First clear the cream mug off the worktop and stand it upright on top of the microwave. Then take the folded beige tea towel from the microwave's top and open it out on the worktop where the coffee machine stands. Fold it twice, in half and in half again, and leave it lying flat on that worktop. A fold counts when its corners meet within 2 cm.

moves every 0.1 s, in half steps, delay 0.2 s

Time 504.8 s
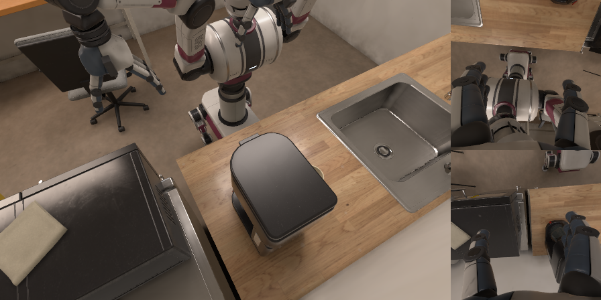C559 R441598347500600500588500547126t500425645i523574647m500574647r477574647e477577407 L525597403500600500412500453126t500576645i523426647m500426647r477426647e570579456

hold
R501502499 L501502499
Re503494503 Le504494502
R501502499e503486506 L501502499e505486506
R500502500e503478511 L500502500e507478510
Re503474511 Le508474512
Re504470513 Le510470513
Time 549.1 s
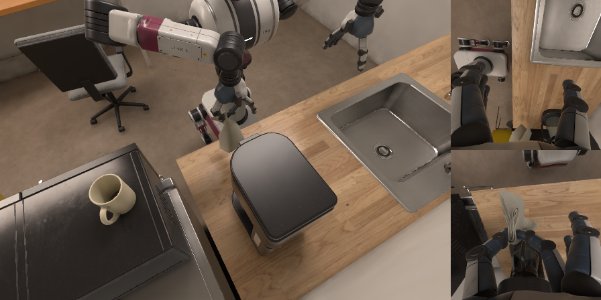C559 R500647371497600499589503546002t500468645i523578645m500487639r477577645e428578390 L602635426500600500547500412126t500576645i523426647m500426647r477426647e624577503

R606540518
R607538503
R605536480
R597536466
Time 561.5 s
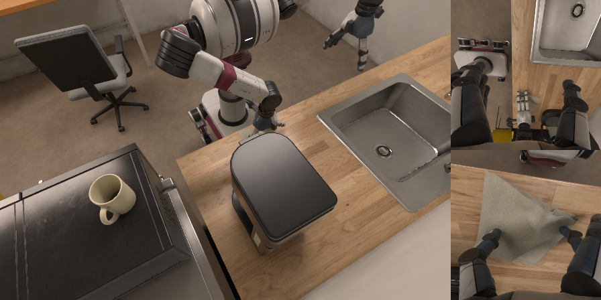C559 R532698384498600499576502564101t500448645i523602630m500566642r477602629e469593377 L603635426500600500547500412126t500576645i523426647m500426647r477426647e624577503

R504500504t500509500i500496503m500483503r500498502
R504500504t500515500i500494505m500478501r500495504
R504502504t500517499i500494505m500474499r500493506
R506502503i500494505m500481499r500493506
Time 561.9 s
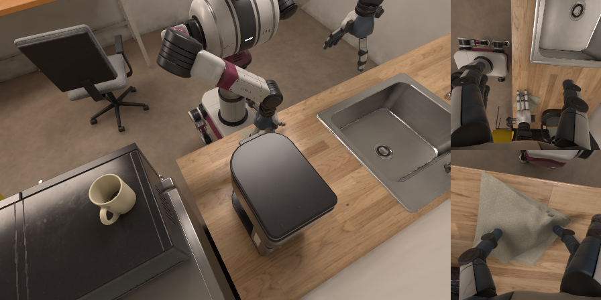C559 R532698385498600499577502564085t500451645i523602630m500553646r477602630e470593378 L603635426500600500547500412126t500576645i523426647m500426647r477426647e624577503

R506502503t500509499i500494505m500491499r500494505
R507502504t500512499i500493505m500493499r500494505
R505500506i500493504m500496499
R504500504t500507500i500497502m500498500r500498501
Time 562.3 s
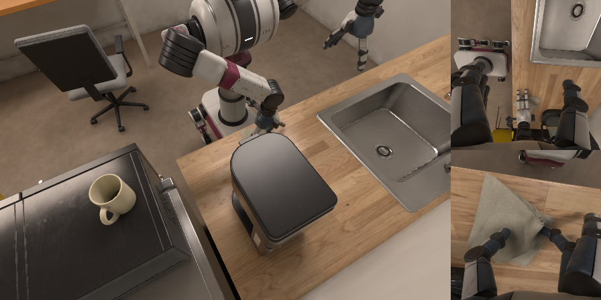C559 R534698386499600499577502564047t500465645i523595636m500530646r477594636e471593378 L602635426500600500547500412126t500576645i523426647m500426647r477426647e624577503

R504500504t500505500i500498501r500501499
R506500503r500502498
R506500503i500502498m500501501
R506500503i500505496r500503498
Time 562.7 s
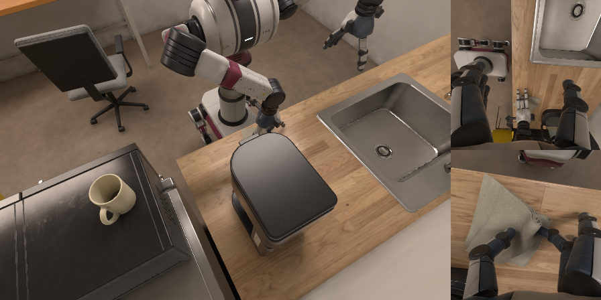C559 R534699387498600499576502564035t500474644i523589640m500527645r477590639e472593378 L602635426500600500547500412126t500576645i523426647m500426647r477426647e624577503

R504500504i500507495r500504497
R504496504i500507496r500505497
R501466504501500499500i500506496r500504497
R498434504501502499500r500503497e470470509
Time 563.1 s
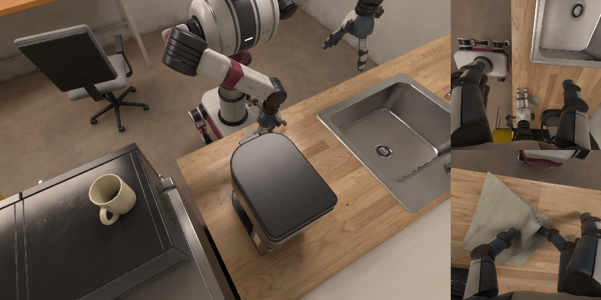C559 R536698387498600499577502564034t500476644i523592637m500527646r477593637e473593379 L602635426500600500547500412126t500576645i523426647m500426647r477426647e624577503

R494428508500514500500t500495501i500503498m500504500r500503498e469464513
R491438511500528500500t500486501i500504497m500510500r500505496e475464518
R490448515500534500500t500481501i500504496m500514501r500505496e477464519
R487450515500536500500t500483500i500503497m500512500
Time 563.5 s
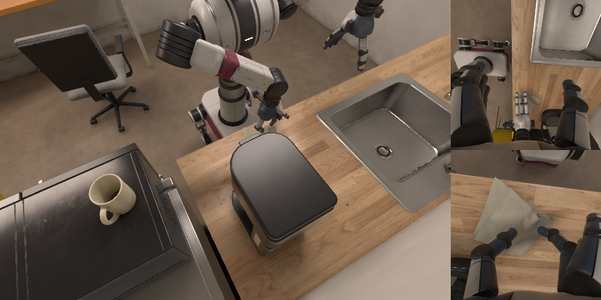C559 R535687389499600500579501561035t500476644i523598633m500528646r477597633e469588381 L602635426500600500547500412126t500576645i523426647m500426647r477426647e624577503

R485450517500536500500
R487450518501538501500i500504496r500502498
R488450517503536500500i500504496
R487450515501536499500
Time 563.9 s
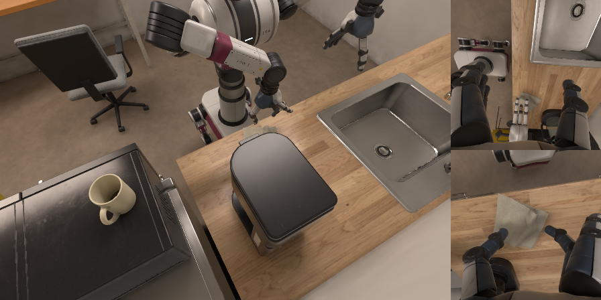C559 R533676392500600499592500538066t500458645i523599632m500541647r477601631e464579385 L602635426500600500547500412126t500576645i523426647m500426647r477426647e624577503

R485450517500536500500
R485452517501534501500
R493470510501520501500e486488511
R497490503500508500500
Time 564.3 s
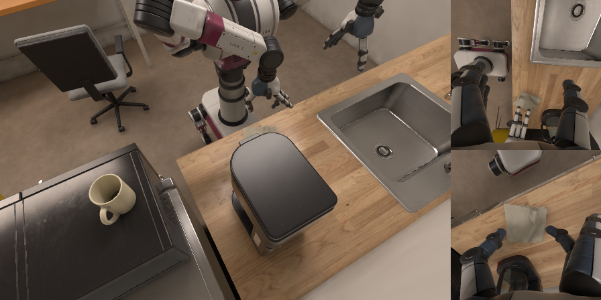C559 R530667395500600500599500515069t500456645i523599632m500543646r477601631e459572392 L602635426500600500547500412126t500576645i523426647m500426647r477426647e624577503

hold
hold
hold
hold
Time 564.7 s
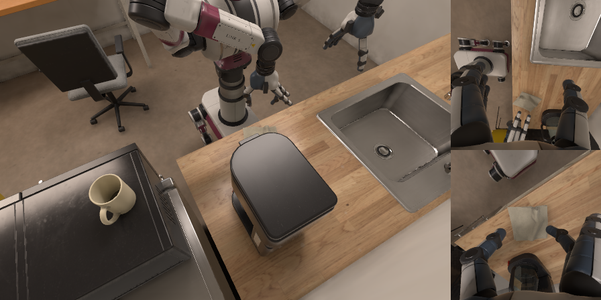C559 R529661397500600500600500502069t500456645i523599632m500543646r477601631e457570393 L602636426500600500547500412126t500576645i523426647m500426647r477426647e624577503

hold
Li500495498r500495498
Li500487494r500487494
Li500477487r500477487
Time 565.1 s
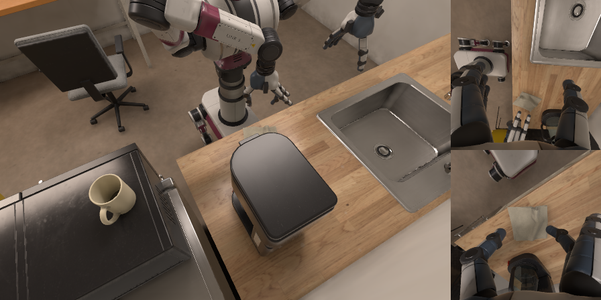C559 R529661397500600500600500502069t500456645i523599632m500543646r477601631e457570393 L602635426500600500547500412126t500576645i523426647m500426647r477426647e624577503

hold
Li500484489r500484489
Li500491492r500491492
hold
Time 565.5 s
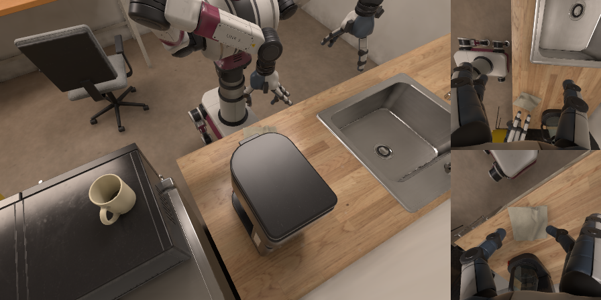C559 R529661397500600500600500502069t500456645i523599632m500543646r477601631e457570393 L602635426500600500547500412126t500576645i523407637m500426647r477407637e624577503

hold
R468500481500514500500t500504500i500503497m500496500r500502498 L471518486500496500500t500496500m500504500
R435498460500528500500t500512500m500488500 L441536473500494500500t500488500m500512500
R416498450500534500500t500512500m500488500 L426542465500494500500m500512500
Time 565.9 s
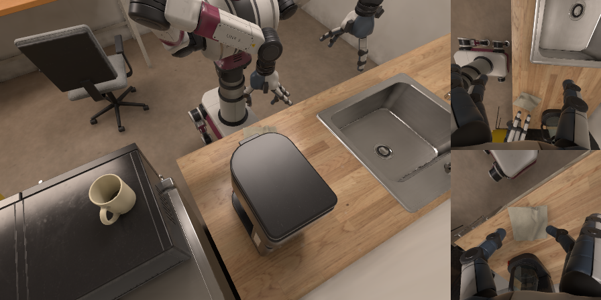C559 R529661397500600500600500502069t500456645i523599632m500543646r477601631e457570393 L602635426500600500547500412126t500576645i523399630m500426647r477399630e624577503

R416498450501534501500t500512500m500488500r500502498e419508502 L427542467499492499500t500490500m500511500
R422498453501534501500t500502500m500497500e421512503 L433544470499492501500t500492499m500511499
R422498453499534501500t500507499i500502498m500489498r500500499e425512508 L432542468499492501500t500493500m500511500
R419498453499534501500t500502500i500504496m500499500r500502498 L427542467499494501500t500494500m500511500
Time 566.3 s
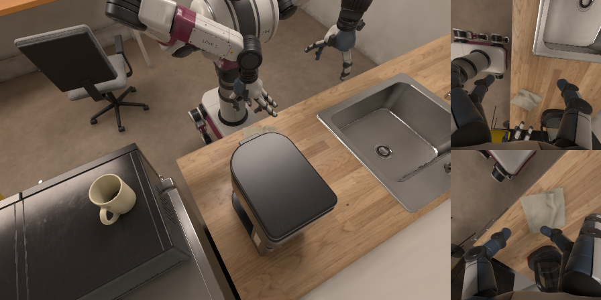C559 R513661388500600501598500479048t500466645i523598633m500531646r477601631e441570394 L589644420501600500551500414108t500564645i523398629m500439647r477398629e619574492

R419498453499534501500t500507499i500503497m500491498r500501499 L429542468499494501500t500494500m500512500
R421498451500534503500t500502500i500505496m500501501r500504496e432520512 L432542468499492501500t500493500m500512500
R426498454500532503500t500504499i500504496m500494499r500503497e429538501 L433542467499492501500t500492499m500512500
R453498470499520501500t500509498i500501499m500487497r500501499e453532497 L430542467497492500500t500491499m500512500
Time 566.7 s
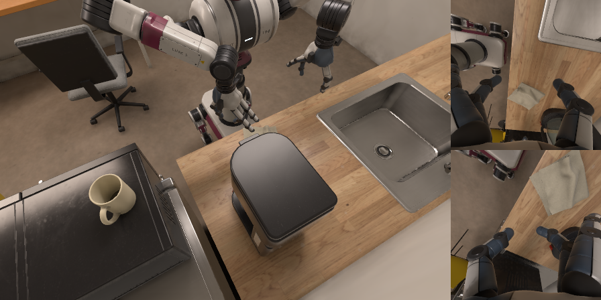C559 R496661377501600500590499455038t500470645i523598633m500526646r477598633e424573396 L574653413501600500556500417088t500557646i523398629m500452647r477398629e611572479

R482500490499508501500t500500501i500504496m500502501r500502498e484514498 L427542467497494500500t500491500m500512500
Ri500503498 L433544467499494501500t500491500m500512500
Rt500496501i500503498r500503498 L437546469499492501500t500491500m500505500
Ri500504496 L437546469499492501500t500491500m500505500
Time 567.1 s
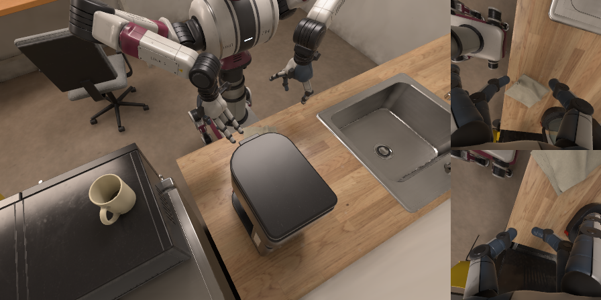C559 R486661371501600500581500442023t500476644i523597634m500517644r477597634e414579397 L558662406501600499560499420065t500549645i523398629m500466647r477398629e601571465

Rr500504497 L439544470499494501500t500489500m500502500
Ri500504497r500504496 L446544472499496501500t500488500
Ri500502498 L451544475499496499500t500492500
Ri500504496r500503497 L451544475t500495499i500500501m500510497r500500501
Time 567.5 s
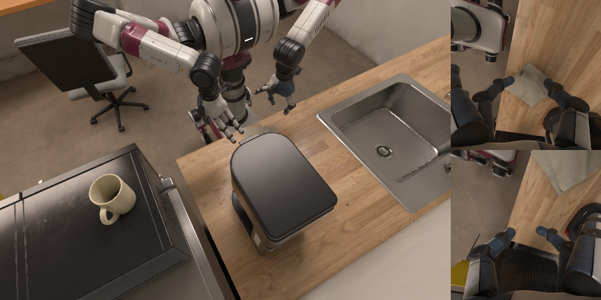C559 R486661371500600500581500442035t500473645i523599632m500525647r477599633e414579397 L546671400501600499564499423050t500540645i523398629m500473647r477398629e589575453

Ri500502498r500502498 L453544473499496501500t500497500m500501500
L454546475499496501500t500495499m500505499
L458542476499496501500t500489498i500505504m500511497r500505504
L474526484t500498500i500501500m500496501r500501500
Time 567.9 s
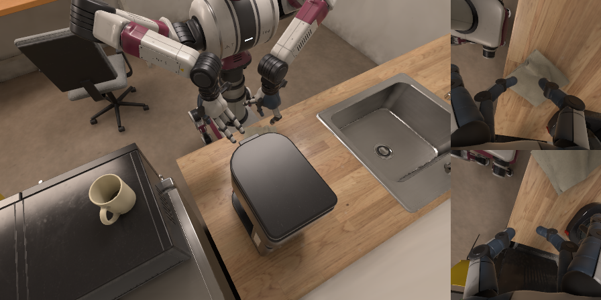C559 R486660371500600500581500442036t500472645i523602629m500526647r477599632e414579397 L534682394502600499567498426035t500531645i523397629m500479645r477397629e579581443

Rr500503498 Li500499499r500499499
Lt500503501
Rr500504496 L501500501
Rr500503497
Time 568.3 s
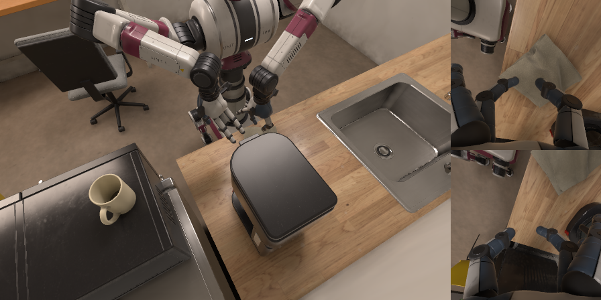C559 R486660371500600500581500442036t500472645i523603629m500526647r477598633e414579397 L528688390501600499568499427030t500526644i523399630m500478646r477399630e574586439

hold
hold
hold
hold
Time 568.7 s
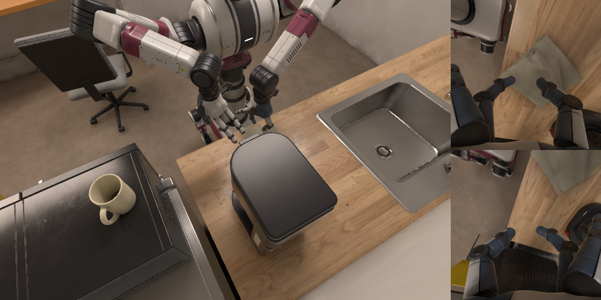C559 R486660371500600500581500442036t500472645i523603629m500526647r477602629e414579396 L528688390501600499568498427036t500528645i523397629m500474647r477397629e574586439

hold
R500498500
hold
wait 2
L500518500
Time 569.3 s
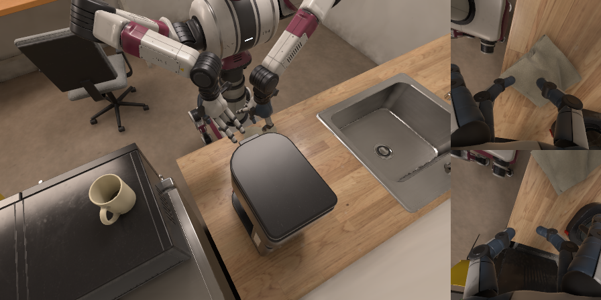C559 R486660371500600500581500442036t500472645i523603629m500526647r477602629e414579397 L528688390501600499568498427036t500528645i523397629m500474647r477397629e574585439

L500536503
L500544503
L500540500
L500532500
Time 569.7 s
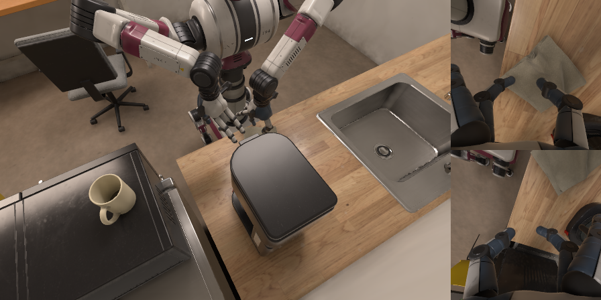C559 R486660371500600500581500442036t500472645i523603629m500526647r477602629e414579397 L528693391501600499568499427036t500528645i523397629m500474647r477397629e574587437

L499522501
L500510500
hold
hold
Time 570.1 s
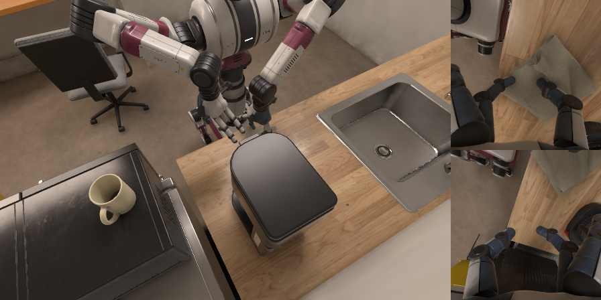C559 R486660371500600500581500442036t500472645i523603629m500526647r477602629e414579397 L528698391501600499568499427036t500528645i523397629m500474646r477397629e572591435

L501500499
L500498500t500496500m500503501
L500498500t500495500m500504500
Lm500505500
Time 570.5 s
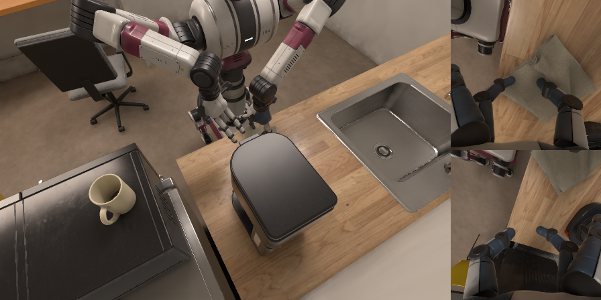C559 R486660371500600500581500442036t500472645i523603629m500526647r477602629e414579397 L528698391501600499568499427036t500528645i523397629m500474646r477397629e573591435

Lt500495500m500505500
Lt500495500m500505500
Lm500505500
Lt500495500m500505500
